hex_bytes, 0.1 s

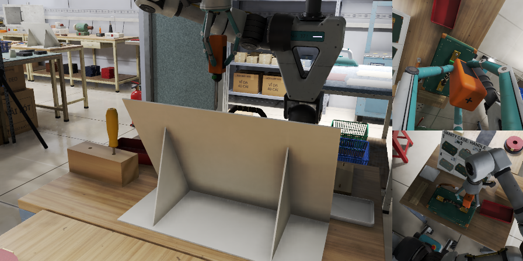R 62 148 1053, 5 100 8, 48 -10 87, 35, tips 0 -15 196, 26 13 199, -23 15 199. Camera 1222, 0 32 95, 100 -1 0

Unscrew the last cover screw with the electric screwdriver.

7B280B7A6800800800E32800800800800800800800800800
